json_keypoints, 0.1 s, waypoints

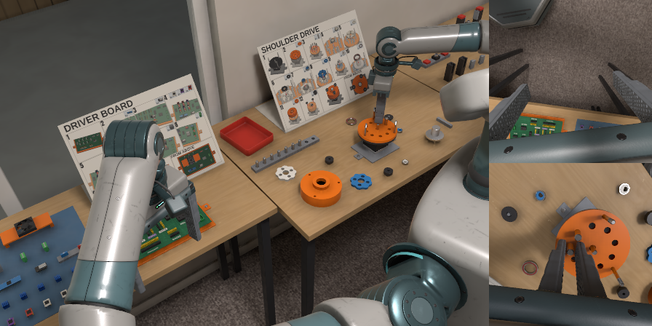R 482 -531 99, 0 0 -100, -34 94 0, 16. L 447 363 358, 0 0 -100, 0 100 0, 128. Base. Camera -40 654 1046, 51 -54 -66, -77 -63 -8
{"right": {"points": [481.8, -530.6, 218.7, 487.9, -547.6, 98.8, 475.8, -514.2, 98.7]}, "left": {"points": [447.0, 363.4, 478.1, 446.7, 437.5, 358.2, 446.8, 289.5, 358.0]}, "base": [0.0, 0.0, 0.000]}

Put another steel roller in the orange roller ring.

{"right": {"points": [483.0, -530.0, 259.3, 489.2, -547.0, 139.3, 477.1, -513.5, 139.3]}, "left": {"points": [446.9, 363.7, 478.0, 446.7, 437.8, 358.1, 446.8, 289.8, 358.0]}}
